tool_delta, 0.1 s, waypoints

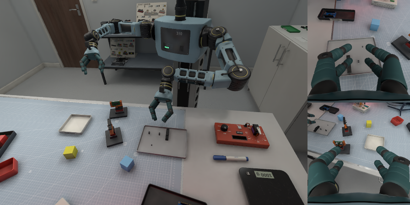R -370 397 811, 10 57 -82, -99 0 -12, 75, tips 19 -46 131, 19 46 131, -19 46 131, -19 -46 131. L -5 509 515, -25 59 -77, -95 -1 30, 29, tips 19 22 131, 19 -23 131, -19 -23 131, -19 22 131. Base. Camera 616, -4 63 78, 100 6 0

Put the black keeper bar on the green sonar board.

R500500500500500500499t500500500i500500500m500500500r500500500 L474462532514499492501t500500500i500500500m500500500r500501499 B500500500
